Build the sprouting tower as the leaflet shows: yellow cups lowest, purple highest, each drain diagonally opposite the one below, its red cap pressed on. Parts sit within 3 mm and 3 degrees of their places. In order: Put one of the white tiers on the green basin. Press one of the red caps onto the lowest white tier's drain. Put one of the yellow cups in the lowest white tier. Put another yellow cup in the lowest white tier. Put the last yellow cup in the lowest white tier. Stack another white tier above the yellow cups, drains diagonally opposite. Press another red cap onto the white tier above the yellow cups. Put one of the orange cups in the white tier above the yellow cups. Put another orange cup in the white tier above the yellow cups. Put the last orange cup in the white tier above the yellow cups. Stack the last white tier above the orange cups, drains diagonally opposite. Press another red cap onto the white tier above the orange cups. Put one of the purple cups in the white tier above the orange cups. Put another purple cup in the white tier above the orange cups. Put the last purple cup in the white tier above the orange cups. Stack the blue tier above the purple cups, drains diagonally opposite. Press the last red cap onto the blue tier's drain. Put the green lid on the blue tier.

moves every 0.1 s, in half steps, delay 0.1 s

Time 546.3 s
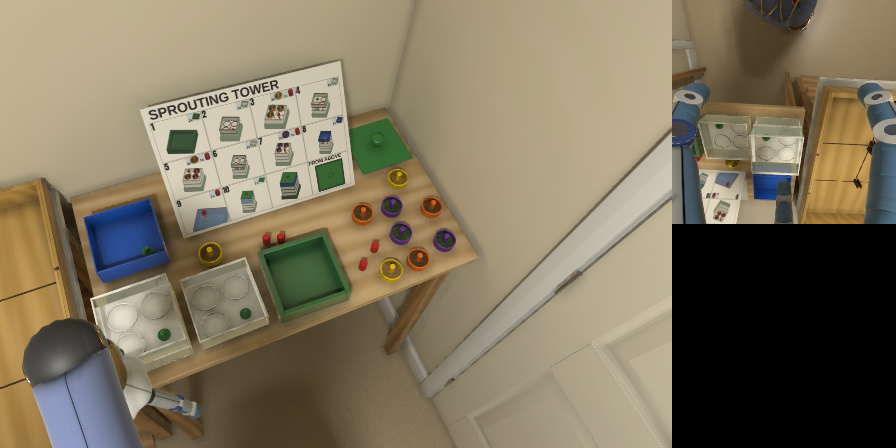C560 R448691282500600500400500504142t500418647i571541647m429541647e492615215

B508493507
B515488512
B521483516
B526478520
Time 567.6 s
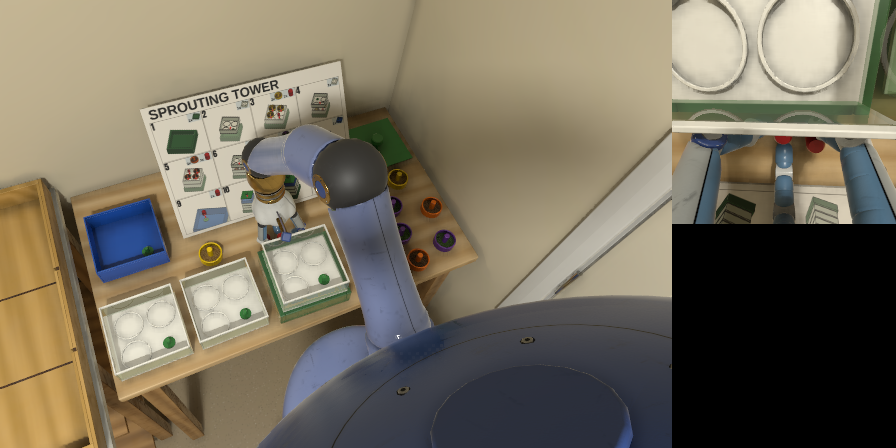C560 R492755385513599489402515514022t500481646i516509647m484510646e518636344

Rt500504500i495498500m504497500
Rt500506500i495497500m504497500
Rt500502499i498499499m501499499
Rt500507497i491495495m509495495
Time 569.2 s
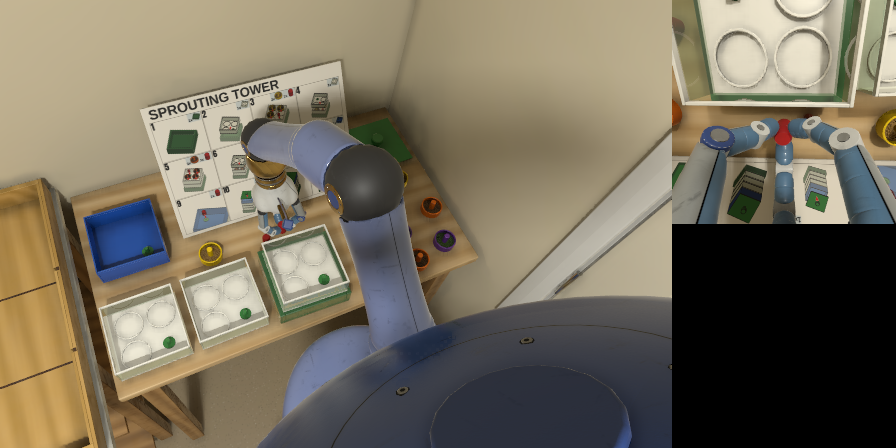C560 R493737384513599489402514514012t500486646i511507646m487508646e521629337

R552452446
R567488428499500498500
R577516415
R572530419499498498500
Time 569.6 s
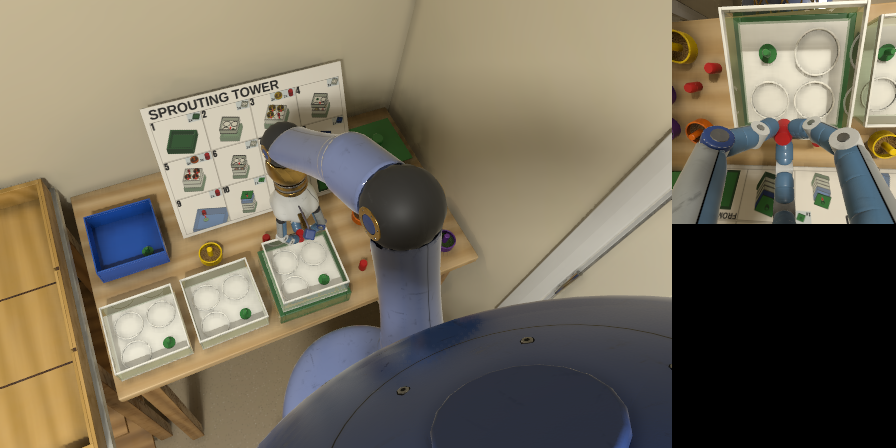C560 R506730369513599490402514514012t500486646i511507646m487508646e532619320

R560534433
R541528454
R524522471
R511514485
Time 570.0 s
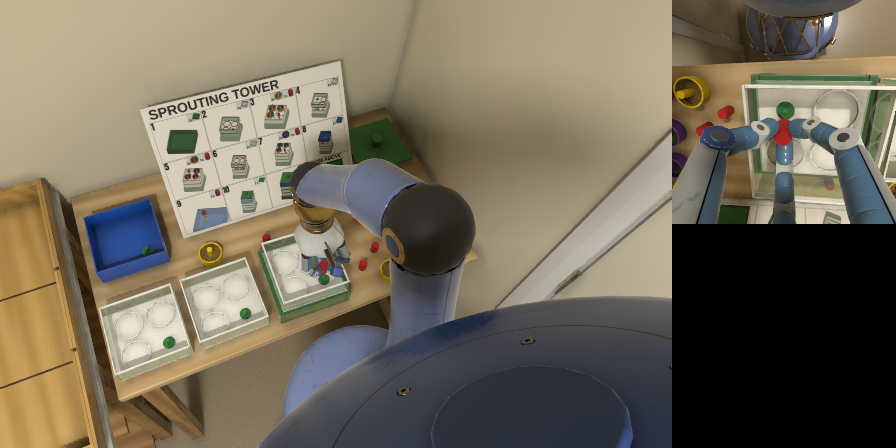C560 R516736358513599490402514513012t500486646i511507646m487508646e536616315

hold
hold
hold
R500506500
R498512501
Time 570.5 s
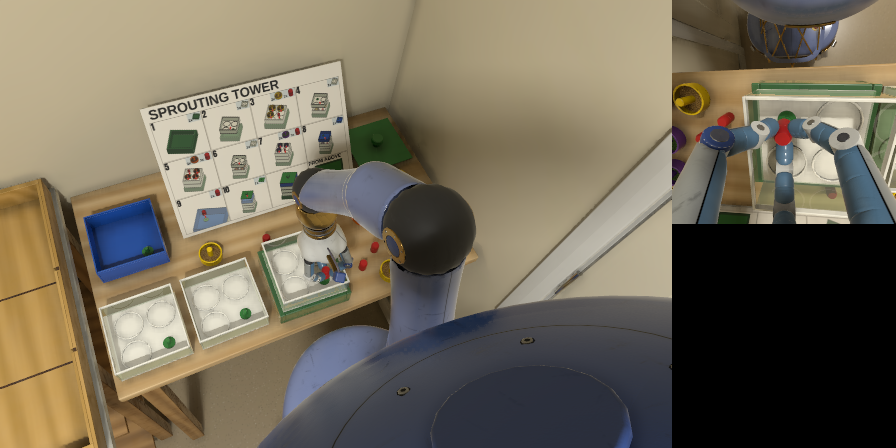C560 R516737357513599489402515513012t500486646i511507646m487508646e536617315

R498514501
R498514501
R500512500
R500508500i482489488m519488487
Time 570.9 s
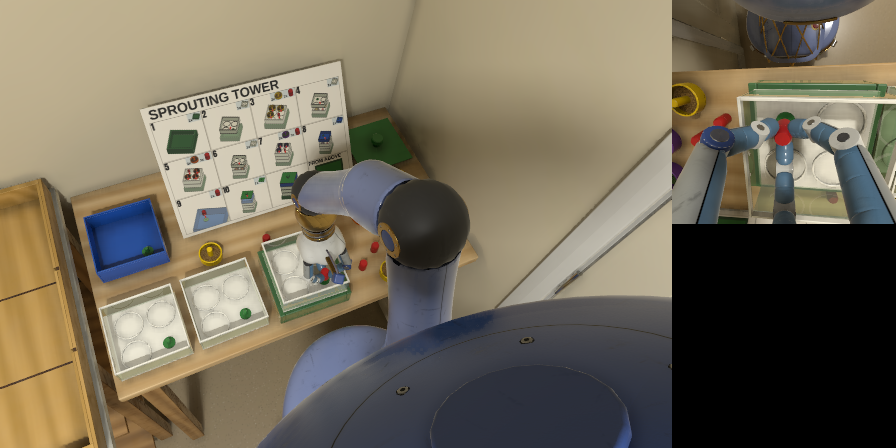C560 R516740357513599489402515513012t500486646i511507646m487508646e535617317

R500504500
hold
hold
hold
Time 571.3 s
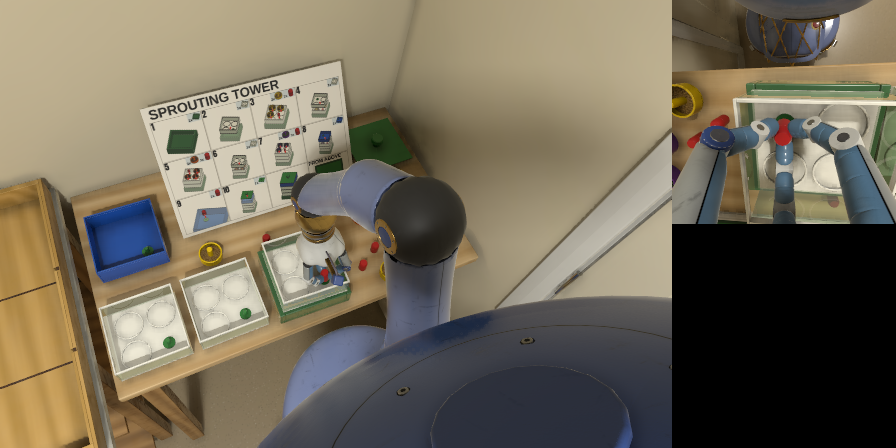C560 R516741357513599489402515513012t500486646i511507646m487508646e534618318

R500504500
R500510500
R500512500
R500510500
hold
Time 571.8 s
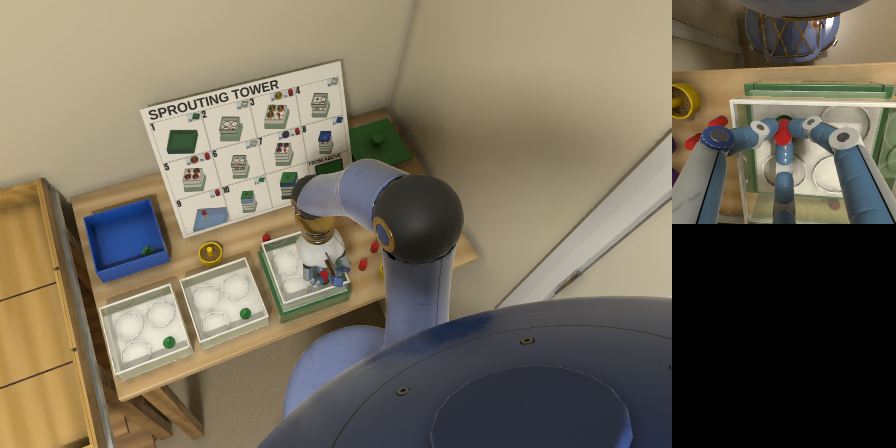C560 R516742357513599489402515513012t500485646i511506646m488507646e534618319

hold
R500502500i482491489m518489489
R500498500
R501496502
R501494502
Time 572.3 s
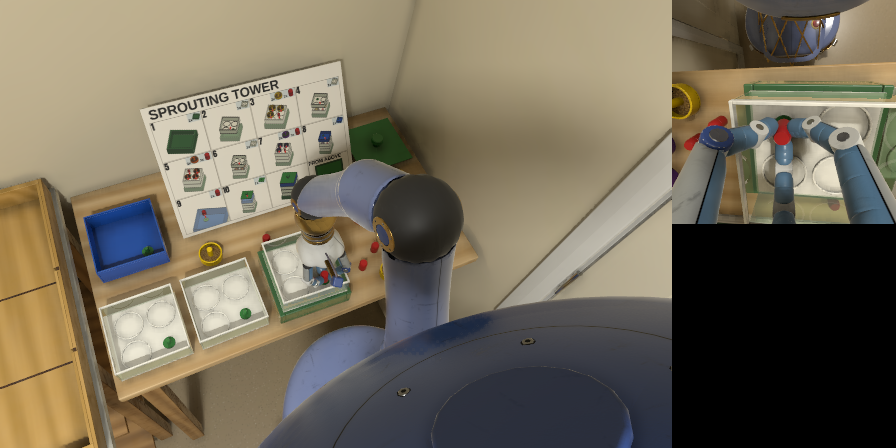C560 R516742357513599489402515513012t500485646i511506646m488507645e534618319

R500494500
hold
hold
hold
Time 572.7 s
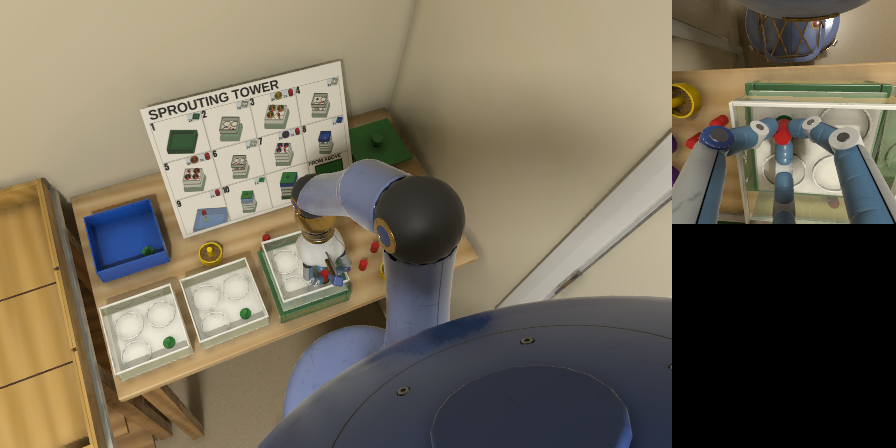C560 R516741357513599489402515513012t500485646i511506646m488507646e534618318

R500500500
R500502500
hold
R500502500
R500502500
hold
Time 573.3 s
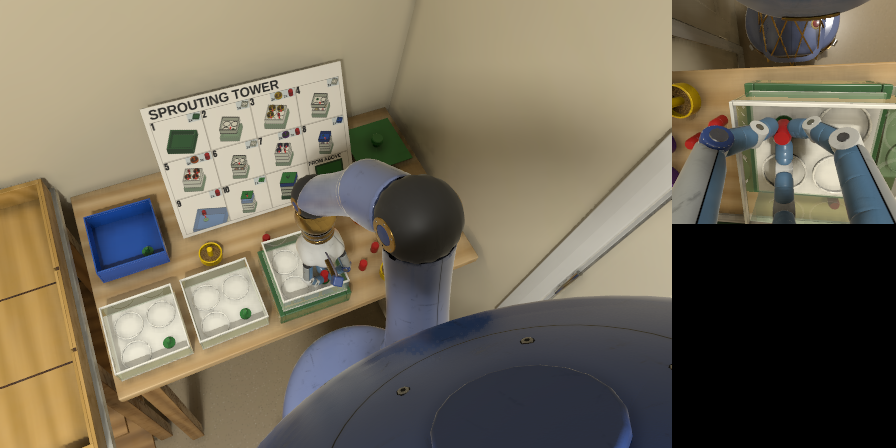C560 R516742357513599489402515513012t500485646i511506646m488507646e534618319

hold
Rt500512494i486493492m514491491
Rt500504499i495497498m505497498
Rt500499500i501500500m499500500
Rt500499500i501501500m499501500
Rt500499499
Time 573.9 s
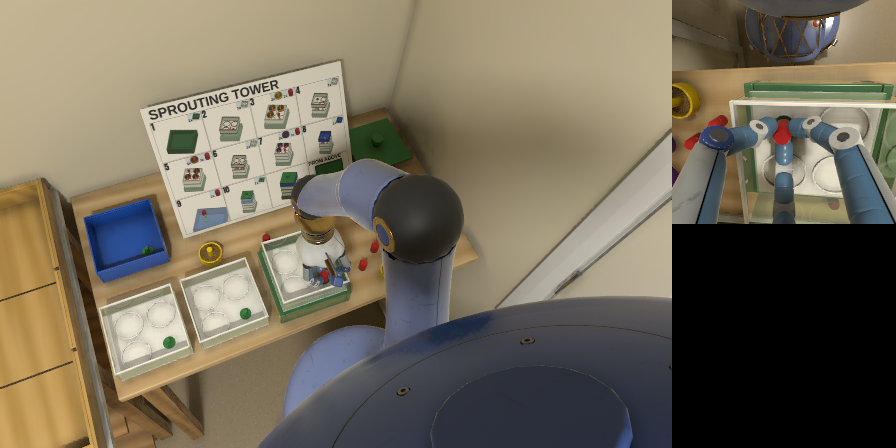C560 R515742357513599489402515513014t500484647i512506646m487508646e534618319

hold
R500498500
R501488502
R503474500i500500499
R507454503
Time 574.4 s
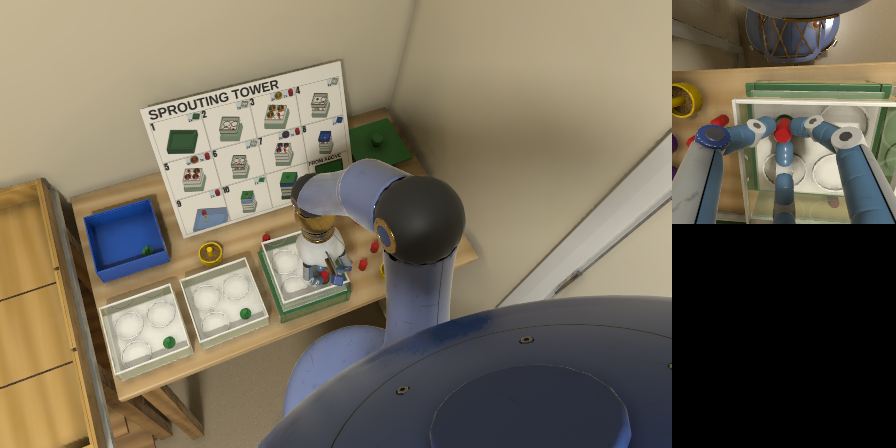C560 R516739358513599489402515513017t500483646i513507646m486509646e535617317

R516444506501504502500
R541454513503512505500i502501500m499500500
R568474520505520507500i503501501
R587496526507524507500
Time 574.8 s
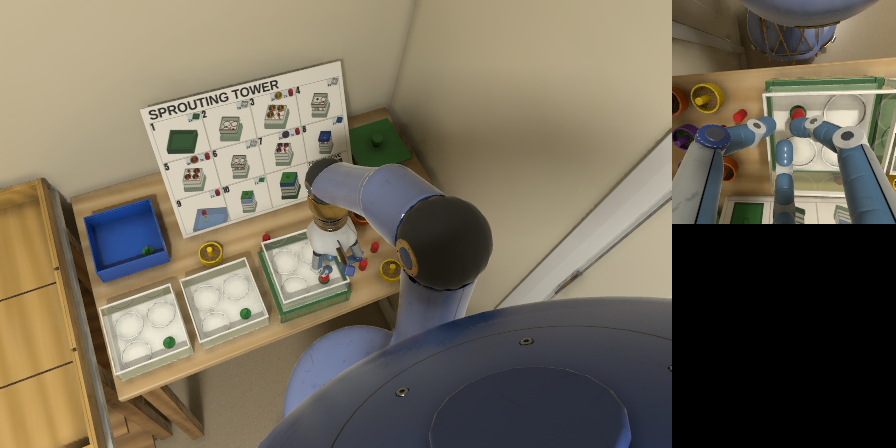C560 R522731359510599491403512519017t500483646i513508645m486509646e539615310

R595516526510528507500t500500501i502501501m499500501
R600536527510530507500
R600548527510528507500
R583550524508524504500
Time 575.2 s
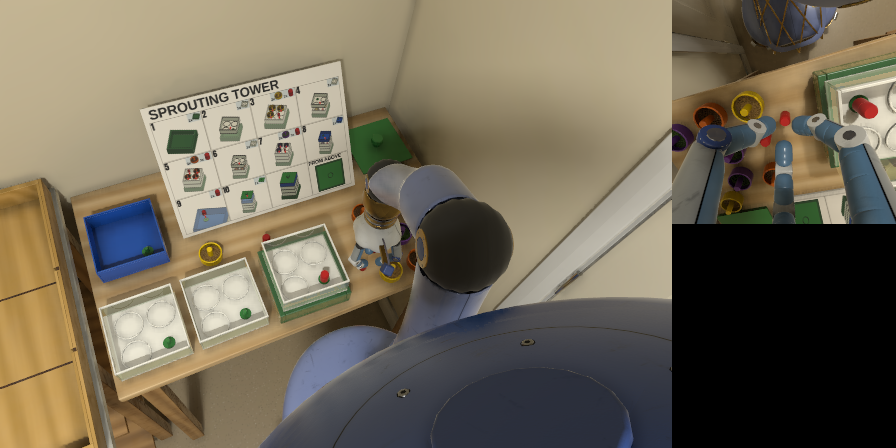C560 R542735365502600496408504539019t500482647i515509646m484509647e544615310

R562546517508518501500
R537536510506510501500
R519524506503506500500
R510512503
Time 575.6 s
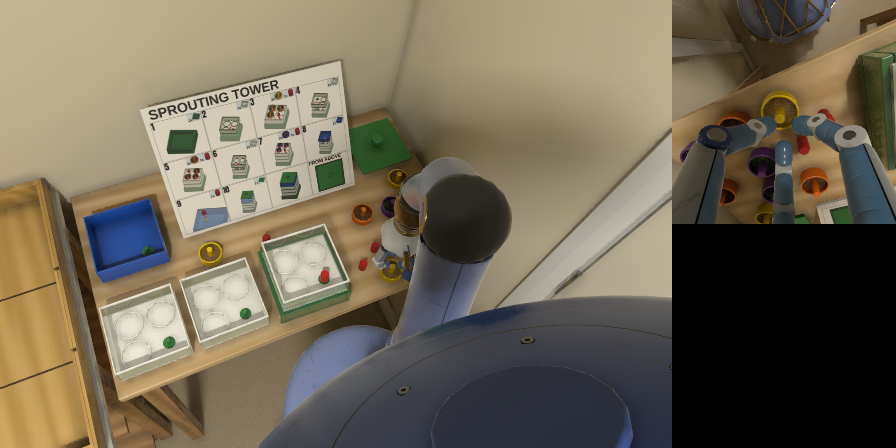C560 R553744368499600500413500549019t500483647i515509646m484509647e546617320

hold
R500502500502500499500
hold
hold
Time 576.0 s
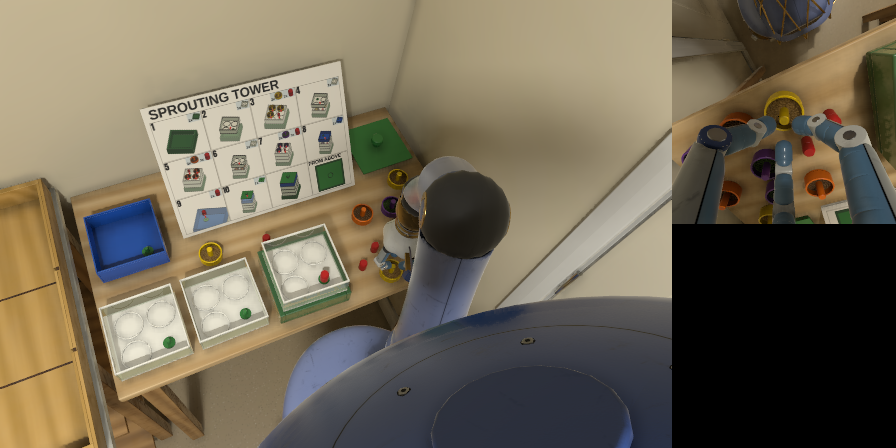C560 R554745369500600500413500550019t500483647i515509646m484509647e546617320

R500508500t500497500i502501501m498501500
R497518500
R497526500i502501500
R500528500m499501500
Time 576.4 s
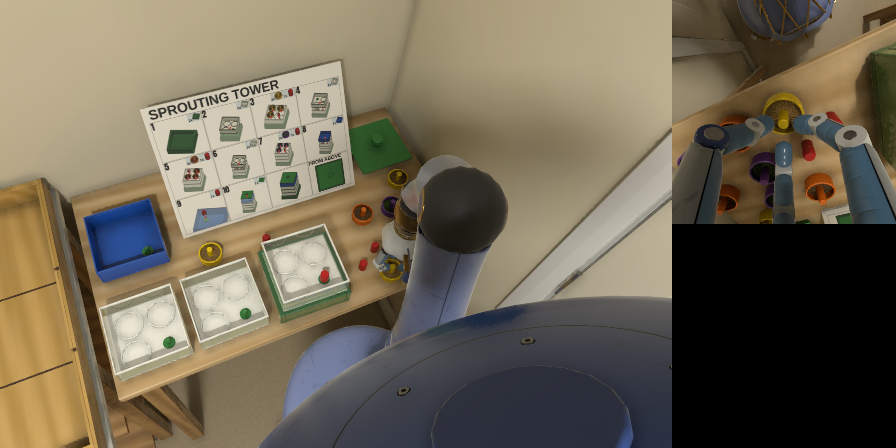C560 R553749369500600500413500550024t500480647i517510647m483510647e546618323

R500522500
R500514500
hold
hold
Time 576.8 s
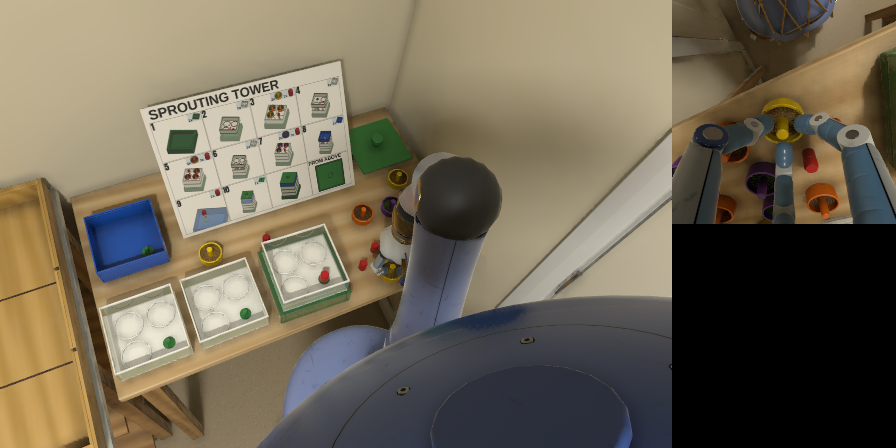C560 R553752369500600500413500550025t500480647i518510647m482510647e546620327

hold
Rt500506500i496498500m505497500
hold
Rt500506500i496498500m505497500
Rt500506500i495498500m505497500
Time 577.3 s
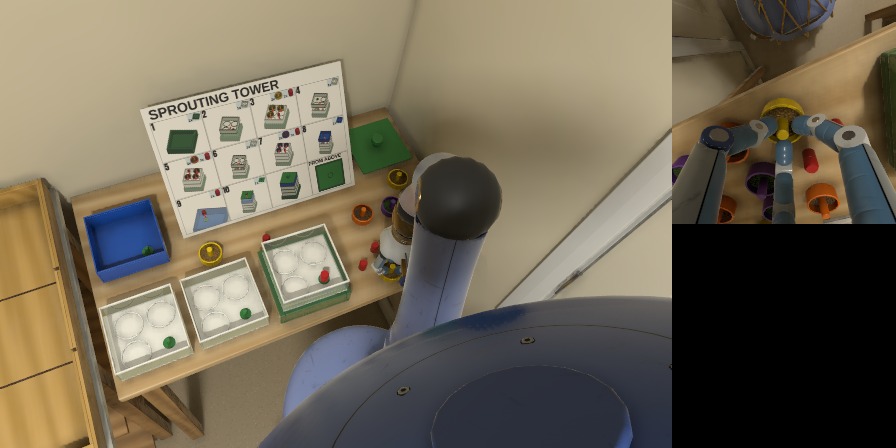C560 R553752369500600500413500550016t500485647i515508647m486508647e546620327

Rt500506500i496498500m505497500
Rt500506500i495497500m505497500
Rt500502499i498499499m503499499
Rt500505497i494496497m507496496
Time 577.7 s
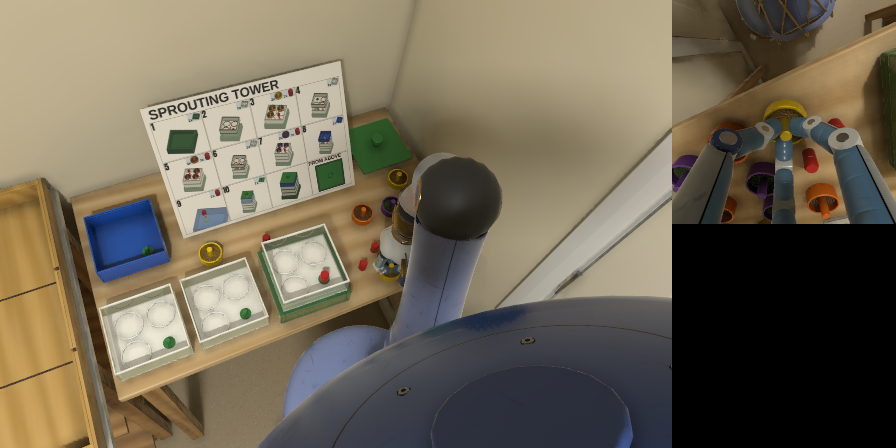C560 R553752369500600500413500550009t500489648i512507648m489506648e546620327

R500502500t500508495i490494494m511494493
Rt500510495i488493493m512493492
Rt500509495
hold
R497492500
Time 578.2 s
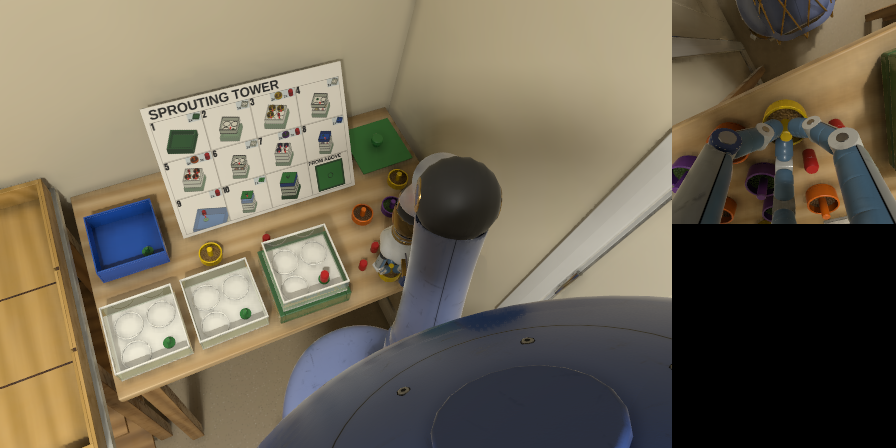C560 R553752369500600500413500550007t500490647i511506647m490506647e546620327

R496478501
R484456502500504500500
R462434505500512500500
R437418505500518500500
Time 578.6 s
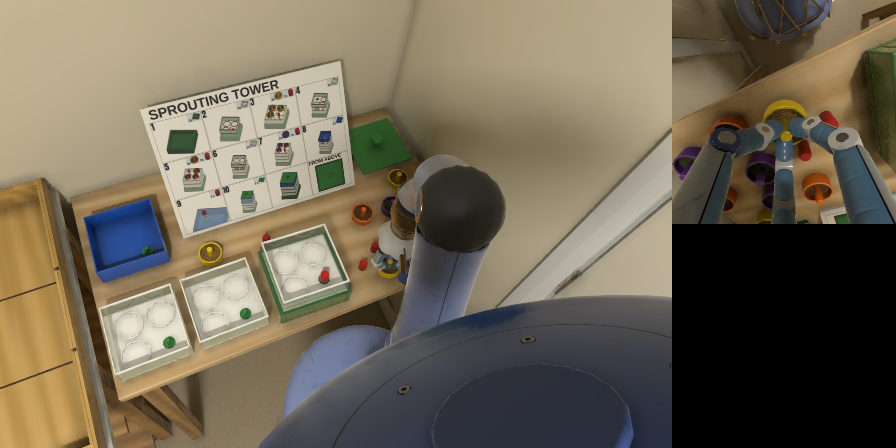C560 R551746369500600500414500552007t500490646i511506647m490506647e545618322

R419414506500520500500
R404418507498524501500
R398428509498526501500
R397444510498528501500
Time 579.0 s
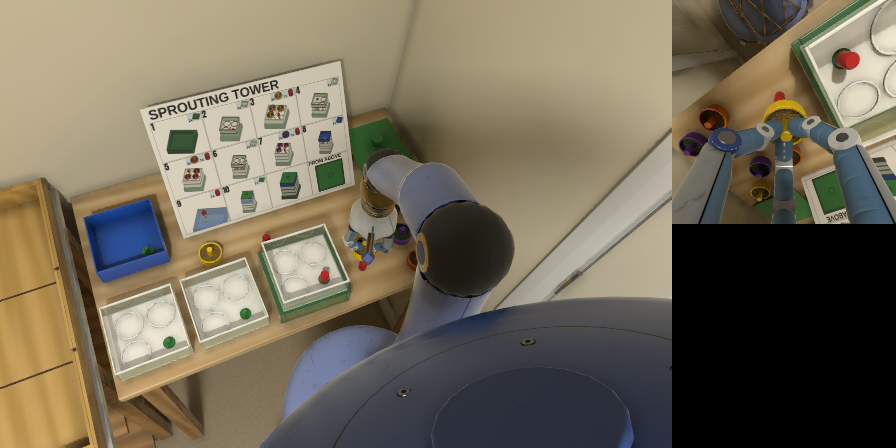C560 R531726371501600501425500567007t500490646i511506647m490506647e544614307

R397462510498528501500
R410490508498524501500
R433524506500518503500
R461550503501510502500
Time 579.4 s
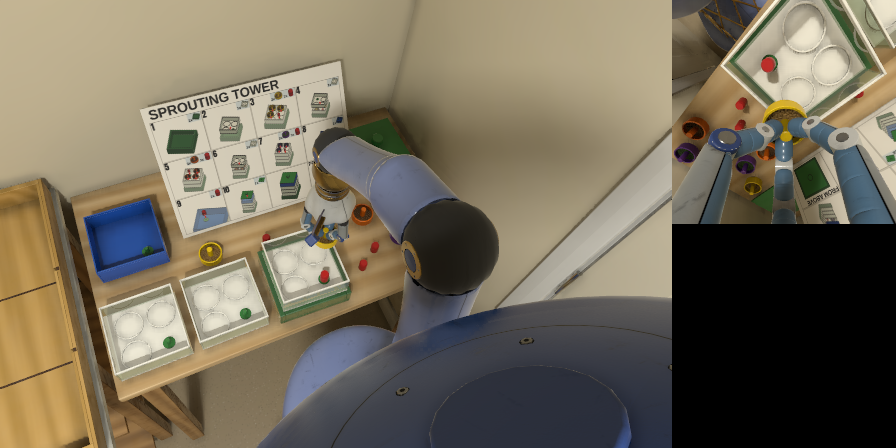C560 R513724372501600500438500578007t500490646i511506647m490506647e539615311

R482564503501504502500
R493558500
R497540500
R502520499
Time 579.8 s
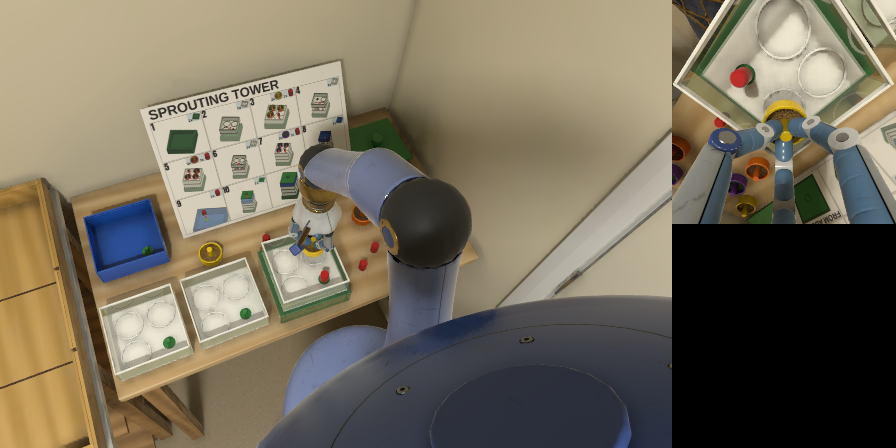C560 R510735373500600500440500580007t500490646i511506647m490506647e535617317

R502508499t500508496i488494493m511494494
hold
hold
hold
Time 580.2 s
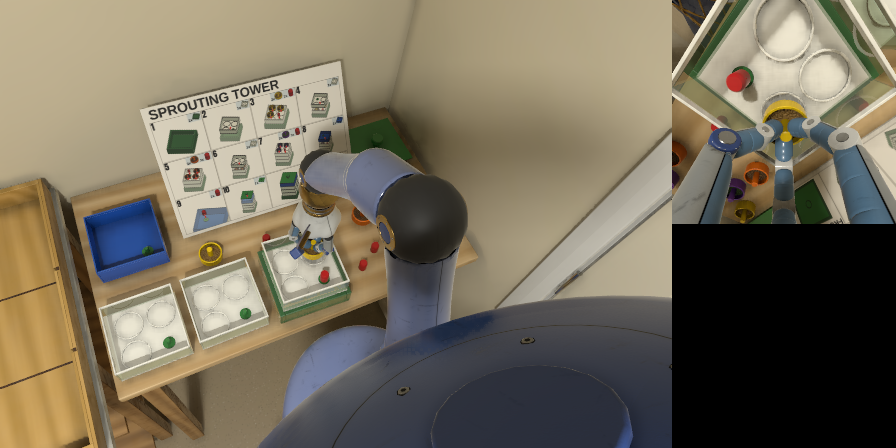C560 R510736373500600500439500580007t500490646i511506646m490506647e535618318

R500504500
R500510497
R500514497
R502516499
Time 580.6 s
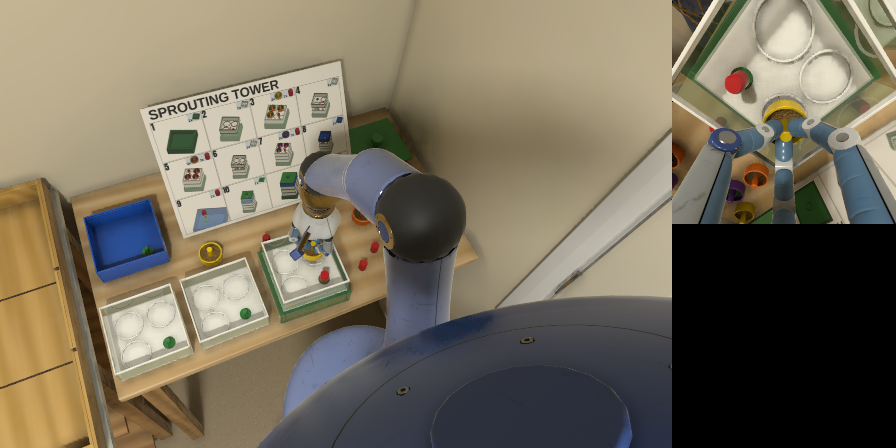C560 R510738372500600501439500580007t500490646i511506646m490506647e534618319

R502514499
R502508499
hold
R500502500
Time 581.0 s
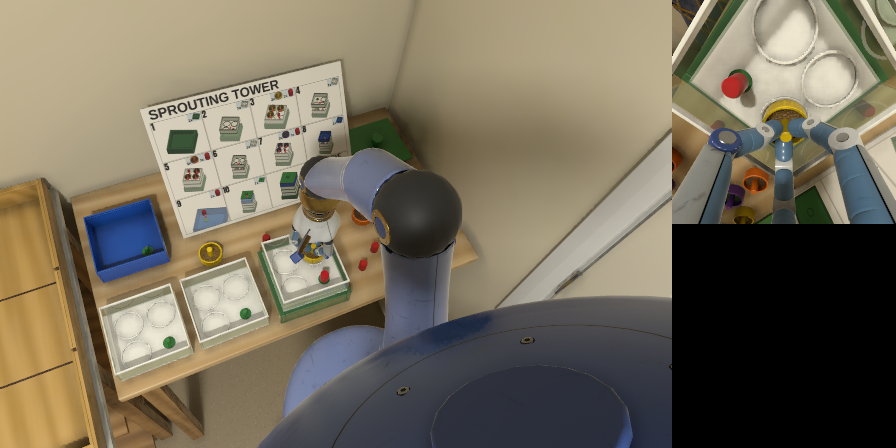C560 R510740372500600501439500580008t500489647i512507647m489506647e534619321

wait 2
Rt500504498i494497497m506497497
Rt500501500i499500500m501500500
Rt500499500i501500500m499500500
Rt500498500i501501500m499501500
Rt500498500i502501500m498501500
Rt500497500i502501500m498501500
R500500500t500494500i504503500m496503500
Ri503502500
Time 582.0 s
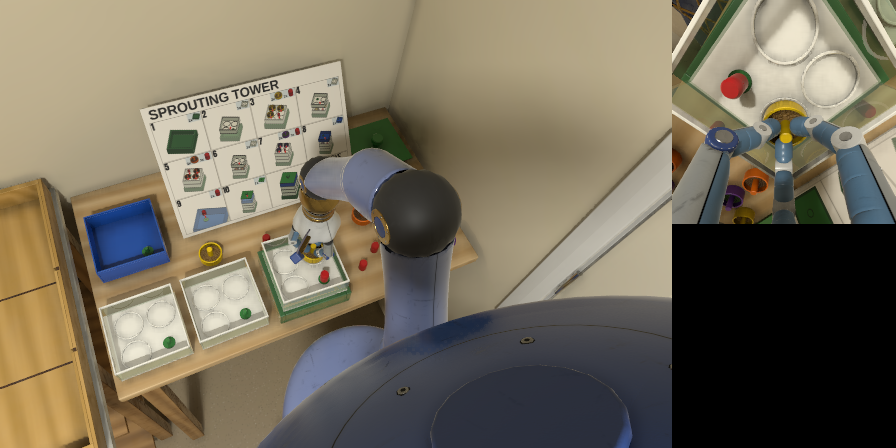C560 R510740372500600500439500580013t500487647i514508647m488507647e533619321

Ri501501500
hold
R500492500
R497480500
